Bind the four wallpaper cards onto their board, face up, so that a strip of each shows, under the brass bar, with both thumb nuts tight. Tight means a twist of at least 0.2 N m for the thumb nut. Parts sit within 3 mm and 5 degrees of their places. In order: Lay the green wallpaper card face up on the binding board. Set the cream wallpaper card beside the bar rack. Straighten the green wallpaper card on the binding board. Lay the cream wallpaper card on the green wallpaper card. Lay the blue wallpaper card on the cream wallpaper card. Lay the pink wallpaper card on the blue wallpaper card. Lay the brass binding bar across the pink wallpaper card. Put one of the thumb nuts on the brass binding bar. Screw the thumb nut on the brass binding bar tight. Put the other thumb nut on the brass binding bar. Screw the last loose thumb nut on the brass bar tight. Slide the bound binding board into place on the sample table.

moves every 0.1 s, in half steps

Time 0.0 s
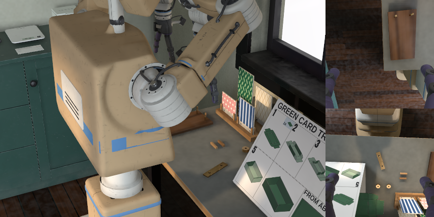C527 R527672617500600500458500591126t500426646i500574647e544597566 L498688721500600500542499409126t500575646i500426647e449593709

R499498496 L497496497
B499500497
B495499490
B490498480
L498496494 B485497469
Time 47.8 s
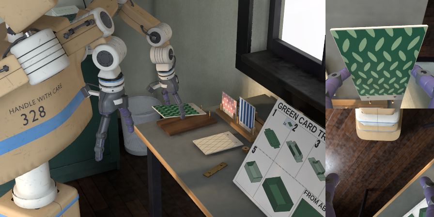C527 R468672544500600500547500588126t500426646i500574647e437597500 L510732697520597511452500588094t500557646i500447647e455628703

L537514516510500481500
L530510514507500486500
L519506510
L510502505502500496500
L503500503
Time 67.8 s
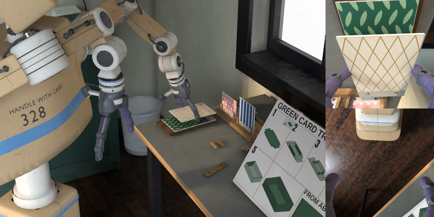C527 R468672544500600500547500588126t500426646i500574647e437597500 L522738703530594518452499587094t500558646i500448646e462633702

L494502500e498508501
L493500498
L495498497
L496500495
L500500494
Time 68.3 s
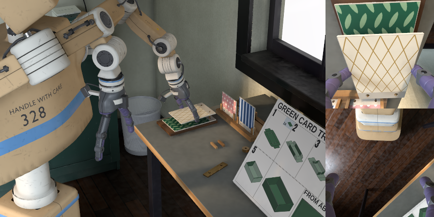C527 R468672544500600500547500588126t500426646i500574647e437597500 L522739703530594518452499587094t500558646i500448646e461634702

L502500496
L499498498
L496498501
hold
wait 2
L499498498
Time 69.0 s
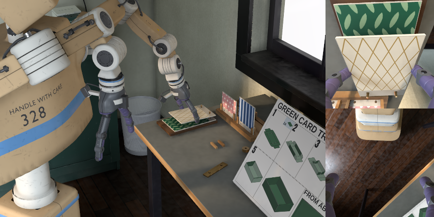C527 R468672544500600500547500588126t500426646i500574647e437597500 L522740703530594518452499588094t500558646i500448646e462634702

L499500498500500497500
L500502500
L498500501
L497500503
hold
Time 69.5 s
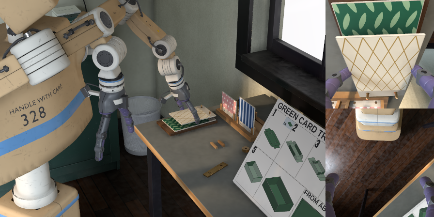C527 R468672544500600500547500588126t500426646i500574647e437597500 L522741703531593518452499588094t500558646i500448646e462634702

L494498500
hold
L496498498
L497500497
hold
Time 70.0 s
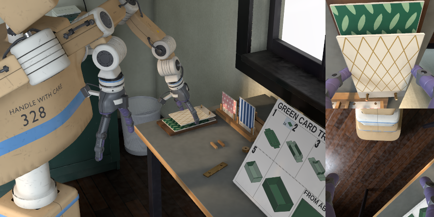C527 R468672544500600500547500588126t500426646i500574647e437597500 L522742703531593518452499588094t500558646i500448646e462634701

L499500498500500503500
L500502500498500504500
L500502500497500505500
L499500498
hold
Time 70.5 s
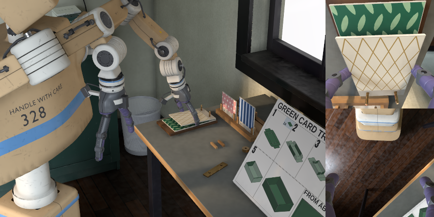C527 R468672544500600500547500588126t500426646i500574647e437597500 L522743703528595516452499588094t500558646i500448646e465635701

hold
hold
L497496500t500489501i500517500
Lt500501500i500500501
Lt500502500i500498500
Lt500504500i500496500
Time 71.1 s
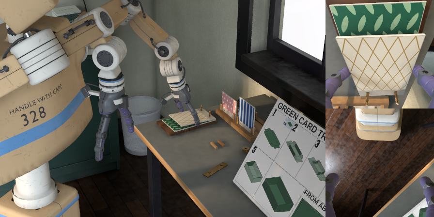C527 R468672544500600500547500588126t500426646i500574647e437597500 L522743703528595516452499588099t500560646i500445647e465635701

Lt500505500i500493500
Lt500503500
Lt500499500
Li500499500
L499494498t500498500
L496488498
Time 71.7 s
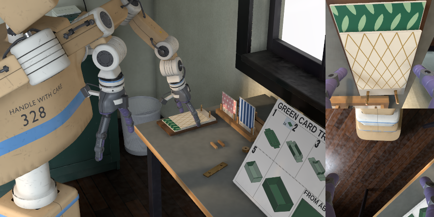C527 R468672544500600500547500588126t500426646i500574647e437597500 L522743703528595516452499588106t500562646i500439647e464635701

L509478489504510502500
L532468476510528502500
L550466463519552504500
L558472457531576503500
L555480459541588499500
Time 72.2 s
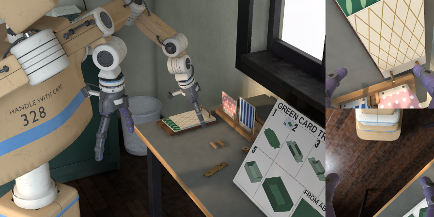C527 R468672544500600500547500588126t500426646i500574647e437597500 L533736695534592519493482598106t500562646i500439647e469634699

L551480462547588494500
L549480462555586493500
L546482461559584495500
L546484461563584497500
L546484464566580497500
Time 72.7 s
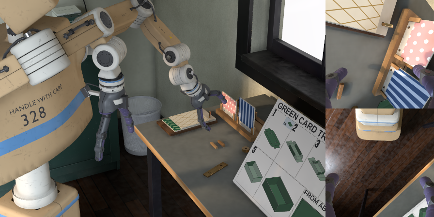C527 R468672544500600500547500588126t500426646i500574647e437597500 L546733686556578528556439556106t500562646i500439647e475636696

L544482468572576499500
L538484473574570501500
L533486477578568502500
L529486481582564504500
L526488484586560506500e532524473
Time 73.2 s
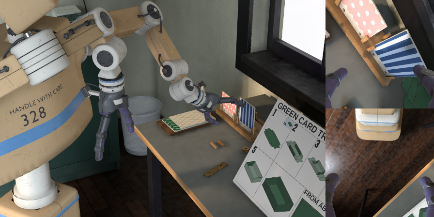C527 R468672544500600500547500588126t500426646i500574647e437597500 L556729680574557535567433468106t500562646i500439647e482641692

L522488486590558508500e535530470
L521488490588552512500e526532472
L519490495589550519500
L518494500576540522500
L526496506557530518500
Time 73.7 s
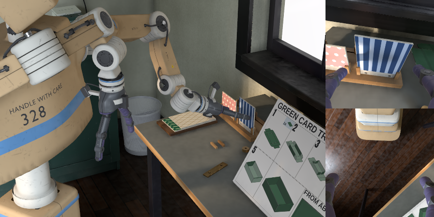C527 R468672544500600500547500588126t500426646i500574647e437597500 L562727680582542538547488412106t500562646i500439647e489647686

L522498510534518513500
L510496505515508506500
hold
hold
hold
L507502505
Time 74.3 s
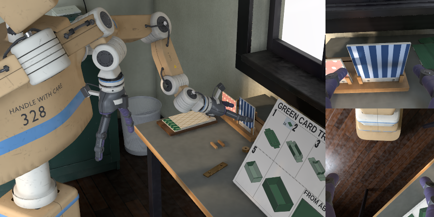C527 R468672544500600500547500588126t500426646i500574647e437597500 L565727681583541538542499409106t500562646i500439647e490647685

L516506510
L522508510
L519506510
L515504508498502501500
L508502506
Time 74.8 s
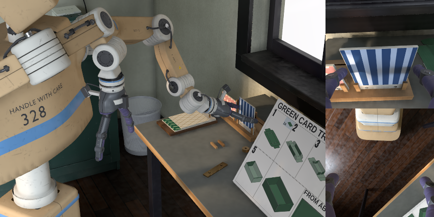C527 R468672544500600500547500588126t500426646i500574647e437597500 L570730684583542537541499409106t500562646i500439647e491649683

L503498503500500500500
hold
hold
hold
hold
L496496498t500496500i500504500
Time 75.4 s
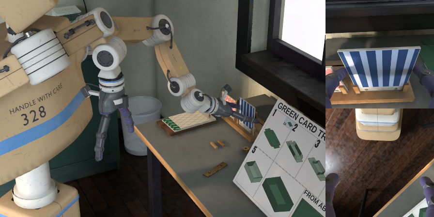C527 R468672544500600500547500588126t500426646i500574647e437597500 L571730684583542537541499409106t500562646i500439647e491649682

hold
Lt500496500i500504500
Lt500497500i500504500
Li500504500
Li500505501
Lt500491501i500517501
Lt500482501i500528500
Lt500480501i500530499
Lt500478500i500531498
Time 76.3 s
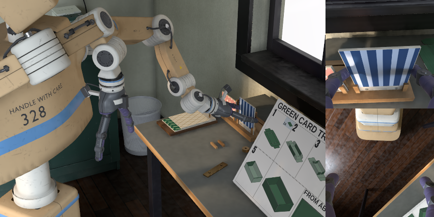C527 R468672544500600500547500588126t500426646i500574647e437597500 L571730684583542537541499409094t500557646i500446647e491649682

L497490500
L497486500
L497486500
hold
hold
hold
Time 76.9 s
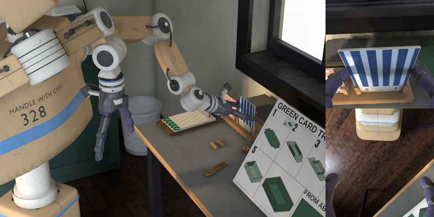C527 R468672544500600500547500588126t500426646i500574647e437597500 L571729684583542537541499409094t500556646i500446647e491648683

L496484498
L496468498
L497452497
L497444497497498500500
L491440502482490497500
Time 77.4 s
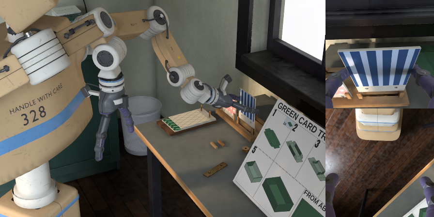C527 R468672544500600500547500588126t500426646i500574647e437597500 L570721684583542537542498409094t500556646i500446647e487644687

L484442509461480494500
L476454509441470492500
L473468512427460491500
L469478513420450492500
L465484514421446493500
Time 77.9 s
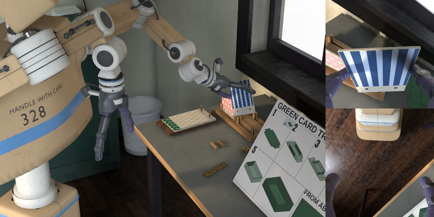C527 R468672544500600500547500588126t500426646i500574647e437597500 L564712686574558534566448445094t500556646i500446647e477636695

L461490512425442495500e473496515
L453494513426440497500e475500513
L452498514429436497500e478500511
L446506517432434500500
L445508515433428499500
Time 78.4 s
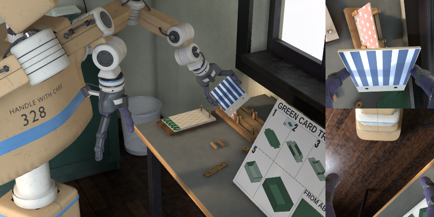C527 R468672544500600500547500588126t500426646i500574647e437597500 L552712689559576528572435525094t500556646i500446647e469635699

L440514516439428502500
L436518517440424503500
L435520516444422505500
L434522514450420506500e481508505
L432524513453418506500
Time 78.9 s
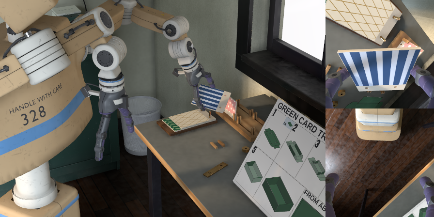C527 R468672544500600500547500588126t500426646i500574647e437597500 L536718693539590520530466589094t500556646i500446647e462635701

L435528513457418508500
L433530517459416511500
L432534516463414513500
L429538515469420513500e483512504
L432538513479442510500
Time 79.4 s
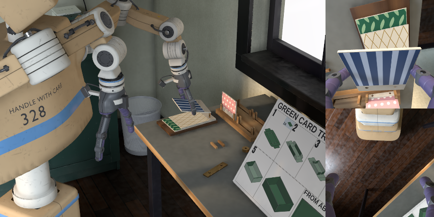C527 R468672544500600500547500588126t500426646i500574647e437597500 L519728697519598511462497592094t500556646i500446647e458637703

L439534512488466505500
L463520505494486502500
L483506501498494501500
hold
hold
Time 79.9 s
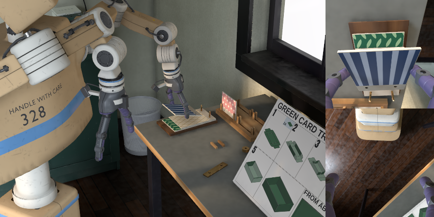C527 R468672544500600500547500588126t500426646i500574647e437597500 L512732698516598509452499588094t500556646i500446647e453638703

L499496498
hold
L504498505503502495500
L516498513508502485500
L527504519512500477500
L535510520512500471500
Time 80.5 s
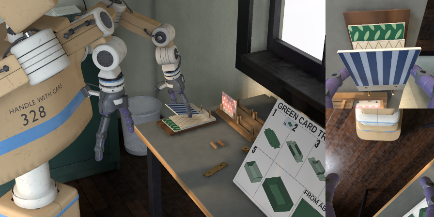C527 R468672544500600500547500588126t500426646i500574647e437597500 L516733701524596514453499588094t500556646i500446647e452639704

L537514519512500474500
L531510518509500482500
L524506513507500489500
L516504507e509510498
L510500502502500496500
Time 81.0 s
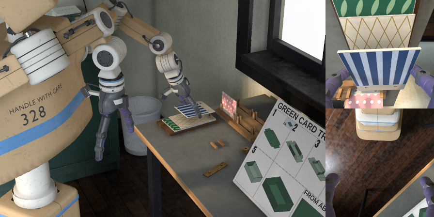C527 R468672544500600500547500588126t500426646i500574647e437597500 L524736705537591520453499588094t500556646i500446647e452641703

L503498503
L498498501
L497500500
L494500500
L493498498
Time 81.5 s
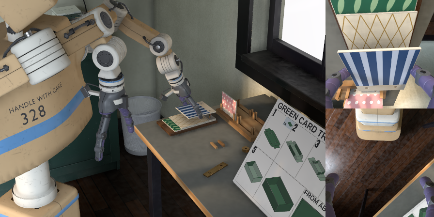C527 R468672544500600500547500588126t500426646i500574647e437597500 L525737706538590521453500588094t500556646i500446647e452641703

L495498497
L499498496
L502498496
L502498499
L500500500
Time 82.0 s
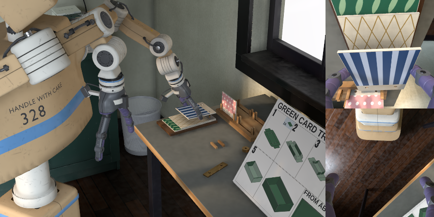C527 R468672544500600500547500588126t500426646i500574647e437597500 L525737705538590521453500588094t500556646i500446647e453641703

L498500501
L497498503
L495498504
L494500502
L494502500
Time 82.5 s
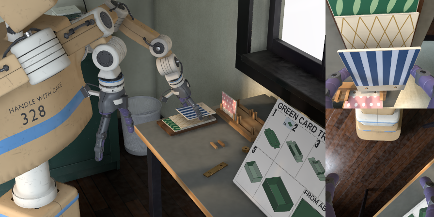C527 R468672544500600500547500588126t500426646i500574647e437597500 L525738706538590521453500588094t500556646i500446647e453642703

L495500497
L498500494
L500500494
L502500496
L500498500
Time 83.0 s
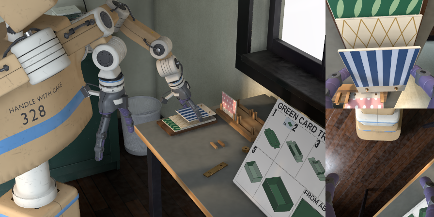C527 R468672544500600500547500588126t500426646i500574647e437597500 L525739705538590521453500588094t500556646i500446647e454642703

L497498500
L496498501
hold
hold
hold
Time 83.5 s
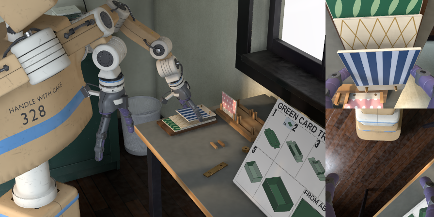C527 R468672544500600500547500588126t500426646i500574647e437597500 L525740705538590521453500588094t500556646i500446647e454642703

L497498497
L497500497500500497500
L499500498
L498500501
hold
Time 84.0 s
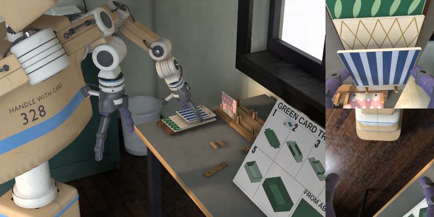C527 R468672544500600500547500588126t500426646i500574647e437597500 L525741705539590521453500588094t500556646i500446647e454642703

L496500501
hold
L494500500
L496500498
L497500497
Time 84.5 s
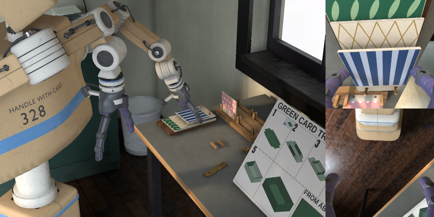C527 R468672544500600500547500588126t500426646i500574647e437597500 L525742705539590521453500588094t500556646i500446647e454642703

L499500498
L500500500500500503500
L500498500497500505500
L500494500496500508500
hold
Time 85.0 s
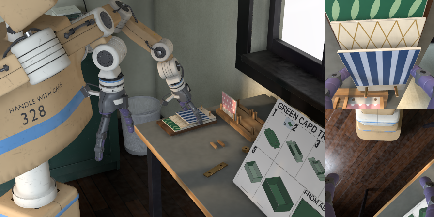C527 R468672544500600500547500588126t500426646i500574647e437597500 L525742705536591519453500588094t500556646i500446647e457642702

hold
hold
Lt500484500i500524499
L497494500t500495500i500508500
Lt500501500i500499500
Lt500503500i500497500
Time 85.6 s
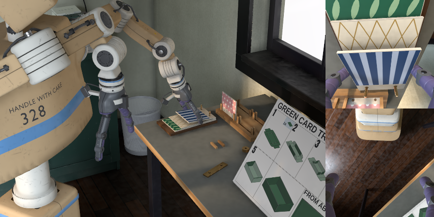C527 R468672544500600500547500588126t500426646i500574647e437597500 L525742706535592519453499588097t500558646i500444647e457642702

Lt500505500i500496500
Lt500508500i500492500
Lt500505500i500494500
Lt500502500
hold
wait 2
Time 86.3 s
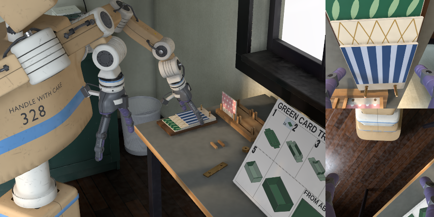C527 R468672544500600500547500588126t500426646i500574647e437597500 L525742706535592519453499588111t500565646i500437647e457642702

L496490498
L497482497500504500500
L500466494507522505500
L505450493516542510500
L510448494527566514500e504482502
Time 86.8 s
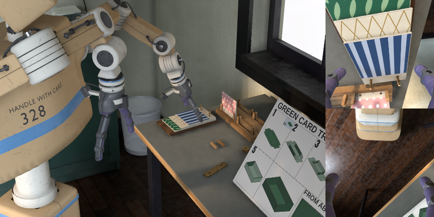C527 R468672544500600500547500588126t500426646i500574647e437597500 L526736705535592519467494594111t500565646i500437647e456639703

L516458497534584516500e510484499
L519468497539592515500e512486498
L519468497542594512500e509482498
L517472496548592507500e501484502
L519474497551590501500e494486502
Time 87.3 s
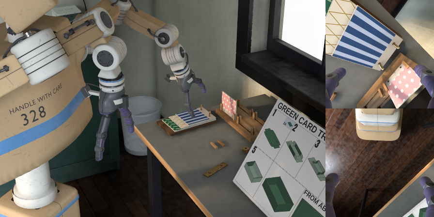C527 R468672544500600500547500588126t500426646i500574647e437597500 L530728704540589522543461581111t500565646i500437647e456635703

L520478499557588499500e493488501
L521482500561586498500e496490501
L523488499564580498500
L524492501568578500500
L524498501572574502500
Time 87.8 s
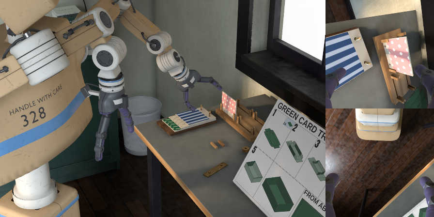C527 R468672544500600500547500588126t500426646i500574647e437597500 L537725705559575529578437502111t500565646i500437647e457632703

L525502502576572504500
L527504504580568505500
L527508504582564504500e572516476
L527512504585560504500e582534467
L527518504581550503500e577554464
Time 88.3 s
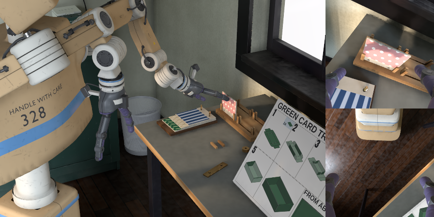C527 R468672544500600500547500588126t500426646i500574647e437597500 L544727707576555535557470424111t500565646i500437647e471635698

L534524506564536498500e563564463
L536528509543522498500e548562464
L525514505521510498500
L507502502509502498500
hold
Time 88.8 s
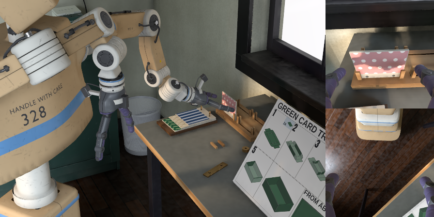C527 R468672544500600500547500588126t500426646i500574647e437597500 L552731708583542537541499409111t500565646i500437647e481645692

L496496498
L499496498
L508500504
L518504509
L522506510
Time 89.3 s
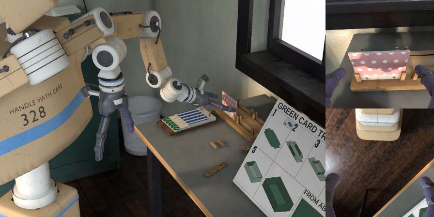C527 R468672544500600500547500588126t500426646i500574647e437597500 L554732709583542537542499409111t500565646i500437647e482646691

L522506510
L516504507
L510502505
hold
hold
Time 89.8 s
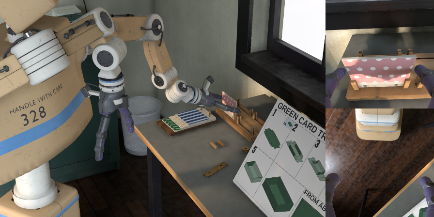C527 R468672544500600500547500588126t500426646i500574647e437597500 L558734711583542537542499409111t500565646i500437647e483648689

hold
Lt500495500i500504500
hold
Lt500496500
Lt500498500i500503500
Lt500498500i500504500
Lt500503500
